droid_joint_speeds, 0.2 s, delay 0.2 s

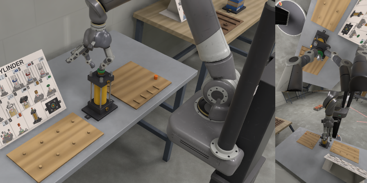R joints -15 24 -10 103 -12 63 -36, 586 63 268, 0 0 -100, 92 38 0, 20, tips 0 -23 176, 30 119 162, 0 21 178, -30 123 159. Torso joints 831. Base. Camera -253 967 1101, 44 -65 -62, -78 -62 10

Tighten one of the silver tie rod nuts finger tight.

[0.17, -0.07, 0.23, 0.16, -0.08, -0.12, -0.96, 0.87, 0.000, 0.000, 0.000, 0.000, 0.000, 0.000, 0.000, 0.000, 0.000, 0.000, 0.000, 0.000, 0.000, 0.000, 0.000, 0.00]
